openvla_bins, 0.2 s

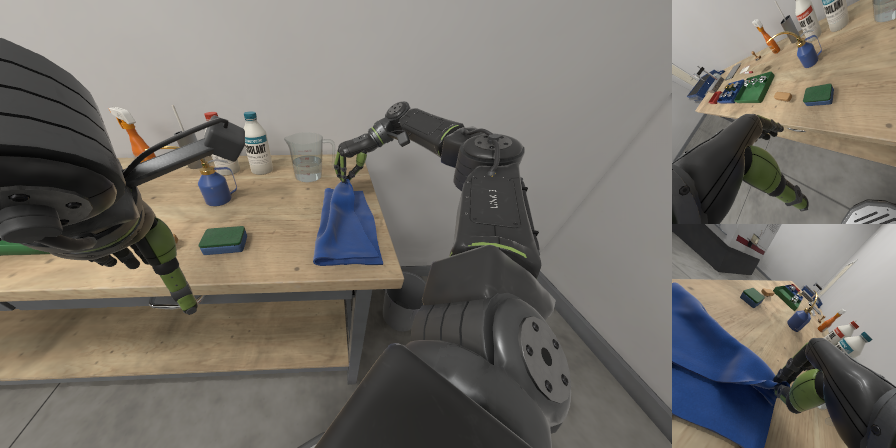R 25 -140 681, -27 76 59, -95 -12 -28, 0, tips 13 34 123, 21 47 125, 4 49 127, -12 47 121, -27 49 109. L -211 65 285, 0 78 63, 73 43 -53, 96, tips 15 12 123, 21 -106 124, 4 -106 125, -13 -107 122, -28 -104 102. Head -47 39. Camera 395, 0 -78 -63

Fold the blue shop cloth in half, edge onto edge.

140 134 149 126 139 147 0 128 128 128 128 128 128 128 128 128 128 128 128 128 128 128 128 128 128 128 128 128 255 128 128 128 128 128 128 128 128 128 128 128 128 128 128 128 128 128
